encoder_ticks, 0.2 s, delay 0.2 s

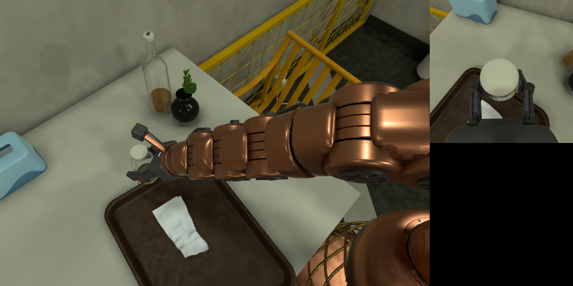R joints -25 12 -8 26 -16 -2 32, 669 352 120, 67 33 -67, 43 -90 0, 52. Torso joints 503. Camera 349 450 718, 35 -38 -86, -70 -71 4
1761,2186,1956,2338,1869,2020,2408,52,503

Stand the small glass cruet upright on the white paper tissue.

1714,2166,1950,2370,1876,1999,2409,44,503
